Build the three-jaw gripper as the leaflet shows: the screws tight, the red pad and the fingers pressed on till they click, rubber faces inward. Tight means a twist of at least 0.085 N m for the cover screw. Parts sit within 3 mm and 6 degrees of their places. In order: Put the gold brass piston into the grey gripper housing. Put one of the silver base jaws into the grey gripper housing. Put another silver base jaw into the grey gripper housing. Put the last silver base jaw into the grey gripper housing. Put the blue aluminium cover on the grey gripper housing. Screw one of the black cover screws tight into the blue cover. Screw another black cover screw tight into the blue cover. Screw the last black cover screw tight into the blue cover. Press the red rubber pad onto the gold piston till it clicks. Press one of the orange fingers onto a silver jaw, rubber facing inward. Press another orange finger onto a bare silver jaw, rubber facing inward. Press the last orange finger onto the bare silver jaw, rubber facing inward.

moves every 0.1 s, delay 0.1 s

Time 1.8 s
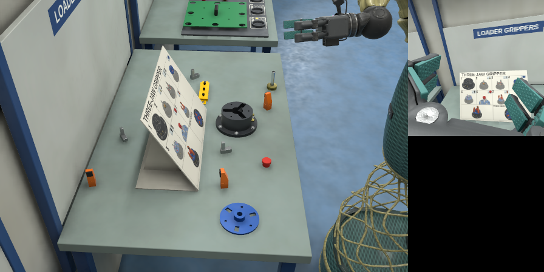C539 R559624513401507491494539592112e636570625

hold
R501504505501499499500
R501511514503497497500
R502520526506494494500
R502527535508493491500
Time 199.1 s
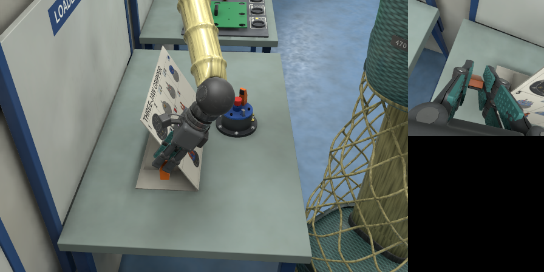C539 R480679446446584498496500600020e494577552

R532500528501471498500
R530501534501471498500
R528502539500471498500
R527502543500471499500
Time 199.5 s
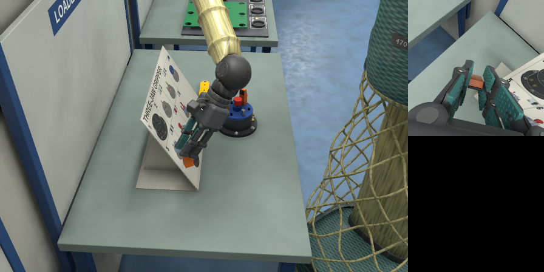C539 R494679460453585476454499589020e494575574

R525502546500471499500
R524503546500471499500
R523504547500471499500
R521504547500472499500
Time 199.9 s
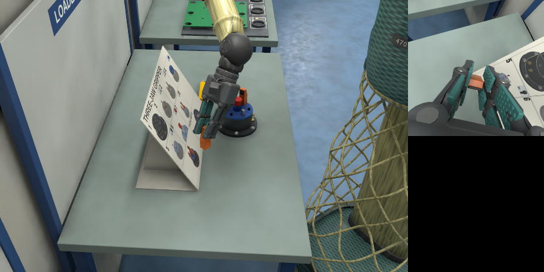C539 R504680480468585458420499560020e501575604

R518505544500474499500
R515505542500476499500e533507556
R512505539500479499500
R510505536499481499500
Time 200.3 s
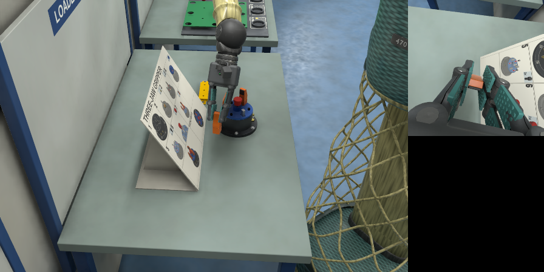C539 R512681499486585449403500526020e515577633

R508506534499482499500
R507506533500483500500
R507506532500483500500
R507506531500484499500
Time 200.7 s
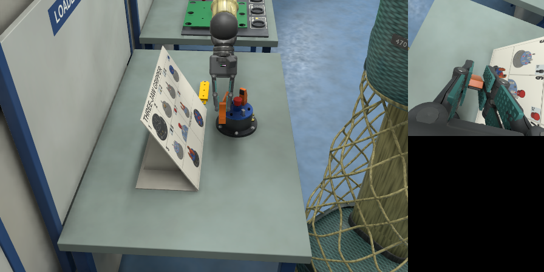C539 R516684514500584446400500499020e529586652

R507506531499483499500e542553534
R508507538499480500500e547553530
R509508544499478500500
R508507540499481499500
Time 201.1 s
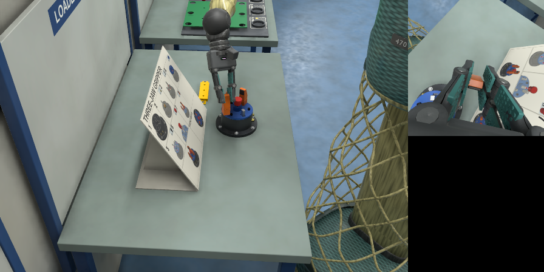C539 R519686530516583447404499471020e549609668

R506506531500486499500
R503504517501492499500
hold
R499501501501499500500
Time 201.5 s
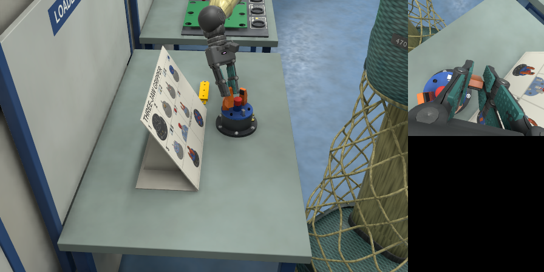C539 R521688540525583450411500454020e562620674

hold
hold
R510500504
R520501507500501500500
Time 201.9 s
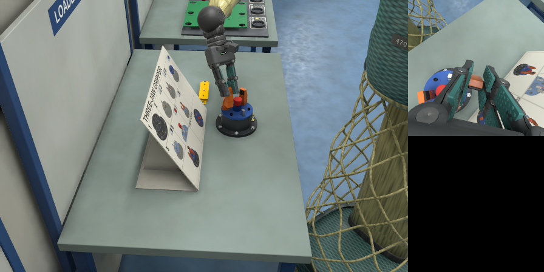C539 R521688541526583450411500454020e562620674

R527503510
R529506512
R520512508
R509516503500500499500
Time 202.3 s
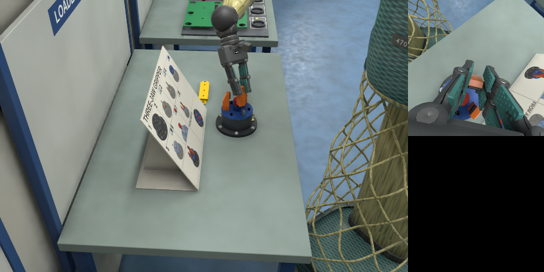C539 R532691546525583450411499455020e575627678

R502511500
R500503501
R501499501
hold
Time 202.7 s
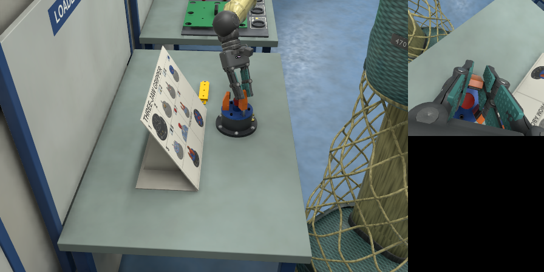C539 R533694546525583450411500455020e577628679

hold
hold
R500500498
hold
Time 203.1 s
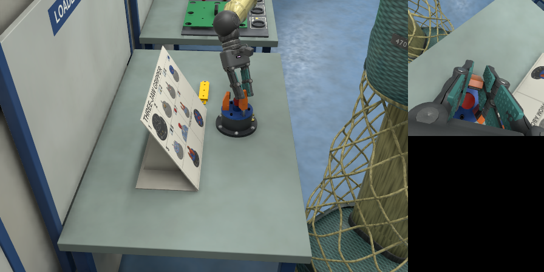C539 R533695546525583450411500455020e577628679

hold
hold
R500501500
R500503500500501500500
R500504500
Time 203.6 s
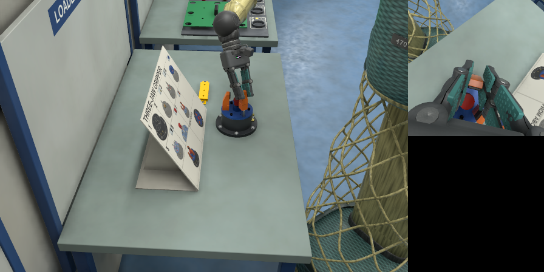C539 R533695546525583450411500455020e576627679

R501504500
hold
R500502499
R500503499
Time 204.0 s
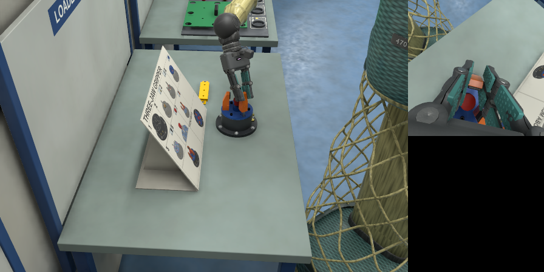C539 R533696546525583450410500456020e576628679

R500504500
R500505500
R501505500e499501499
R501505499e499502499
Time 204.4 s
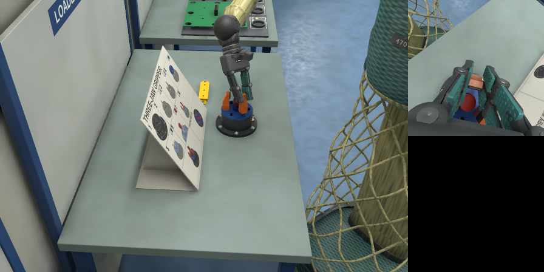C539 R533698546525583450410500456020e576627679

R500505499e499502499
R500505500
R500505500
R500505499
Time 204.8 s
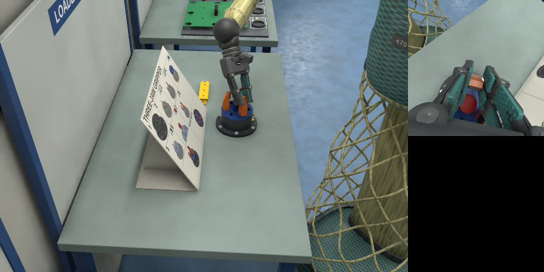C539 R533701546525583450410500456020e575628678

R500504499
R500504500
hold
hold
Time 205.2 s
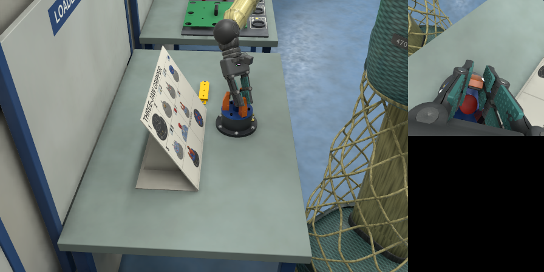C539 R533702546525583450410500455020e575628678

R500503499
R501501498
hold
R501501498500500500515
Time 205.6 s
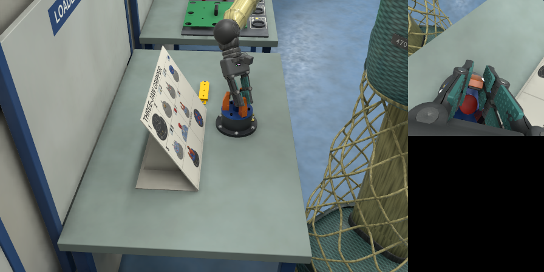C539 R533702546525583450410500456020e575628678

R501501498500500500510
hold
hold
R500497500
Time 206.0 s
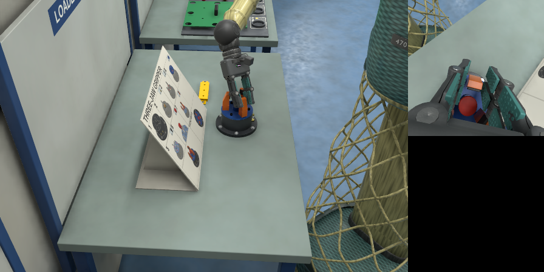C539 R534702545525583450410500456030e574627678

R500488500
R500478501500500500540
R498472504500500500540
R495471510500500500540
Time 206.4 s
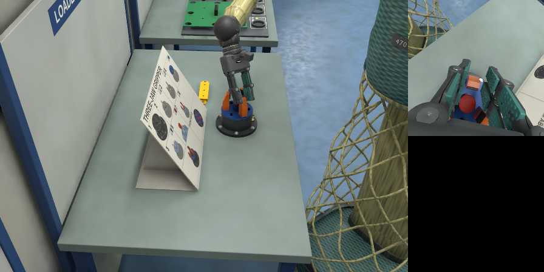C539 R533697546525583450410500456031e576628679

R489474522500500500540
R484477532500499500540e527512505
R485482531500499499529
R488488524
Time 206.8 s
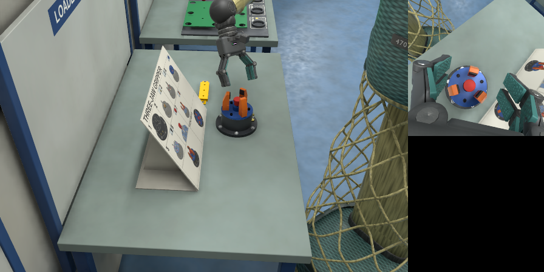C539 R529685555525583450411499455097e586631681

R493494512
R498498504501500500500
hold
hold
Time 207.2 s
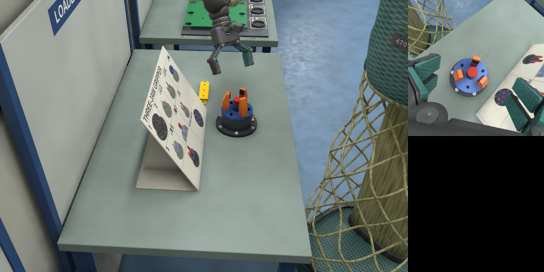C539 R525682562525583450411500455112e590632682

hold
hold
R500500499
hold
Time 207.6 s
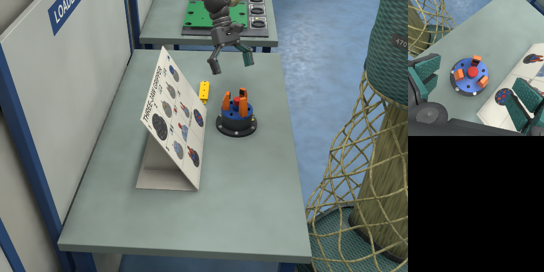C539 R525682562525583450411500455112e590632682

hold
hold
hold
hold
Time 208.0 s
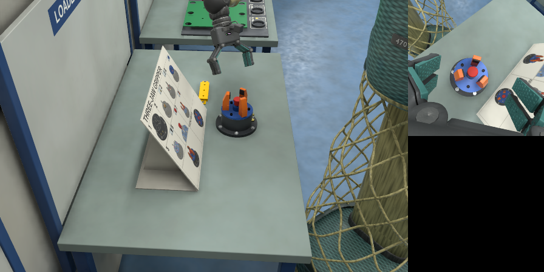C539 R525682562525583450411500455112e589632682

done
